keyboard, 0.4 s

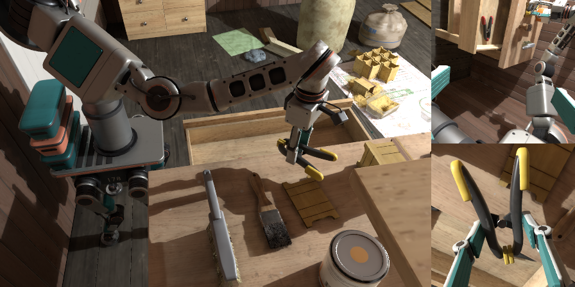R 191 655 595, -1 100 -2, -60 -2 -80, 57. L -104 415 1207, 13 53 -84, 8 -85 -52, 144. Camera 884, -3 72 69, 100 4 0

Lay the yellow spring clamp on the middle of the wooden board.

R> d3 f1 s24 i1 e11 x8
